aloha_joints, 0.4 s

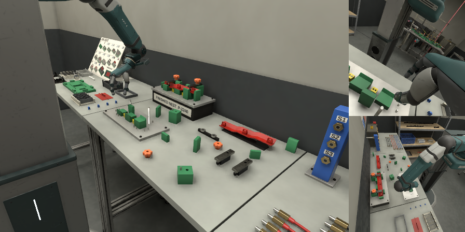R joints 75 74 66 90 -162, 147 -426 105, -24 19 -95, -1 98 19, 26, tips 15 18 124, 15 75 125, 6 44 74. Torso joints 855. Base. Camera -784 -6 445, 71 -57 -42, -62 -78 3
[1.314, 1.293, 1.144, 1.575, -2.835, 0.27, 0.015, 0.018, 0.124, 0.015, 0.075, 0.125, 0.006, 0.044, 0.074, 0.855, 0.000, 0.000, 0.000]

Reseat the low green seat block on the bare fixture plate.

[1.313, 1.412, 1.051, 1.542, -2.846, 0.28, 0.015, 0.018, 0.124, 0.016, 0.075, 0.125, 0.006, 0.044, 0.074, 0.855, 0.000, 0.000, -0.001]
